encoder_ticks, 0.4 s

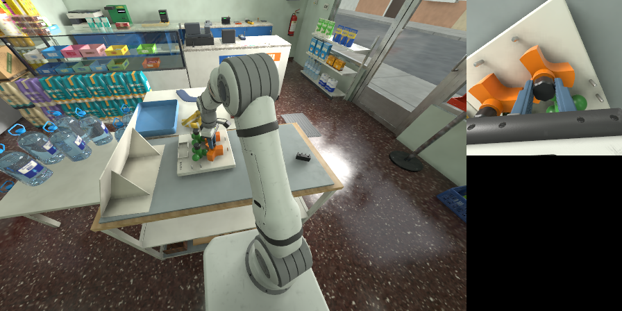R joints -15 30 99 0 52 129, 587 136 125, 0 0 -100, -91 41 0, 31. Torso joints 509. Base. Camera 1 136 678, 66 -12 -74, -18 -98 0
1883,2386,3170,2046,2637,3517,31,509,0,0,2048

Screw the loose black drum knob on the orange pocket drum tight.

1883,2386,3170,2046,2637,3518,46,509,0,0,2048
